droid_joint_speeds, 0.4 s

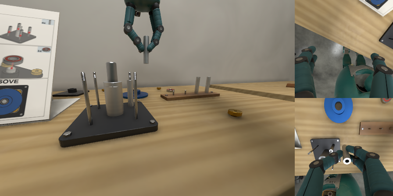R joints 130 87 -78 118 -63 100 -7, 404 -248 170, -2 -4 -100, -37 -93 5, 4, tips 0 -10 145, 12 12 146, -12 11 147. L joints 120 72 -55 129 -58 102 1, 331 149 178, 0 0 -100, 0 -100 0, 126, tips 0 75 145, 12 -74 147, -12 -74 147. Torso joints 405. Base. Camera 170 -60 101, 74 -62 -26, -65 -76 0

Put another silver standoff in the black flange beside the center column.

[0.07, -0.79, 0.12, -0.24, -0.06, -0.01, -0.72, 1.00, 0.000, 0.000, 0.000, 0.000, -0.002, -0.002, 0.000, 0.000, 0.000, 0.01, 0.00, 0.00, 0.00, 0.01, 0.00, 0.00, 0.00, 0.000, 0.000, 0.000, 0.000, 0.000, 0.000, 0.000, 0.000, 0.000, -0.002, 0.000, 0.000, 0.000]
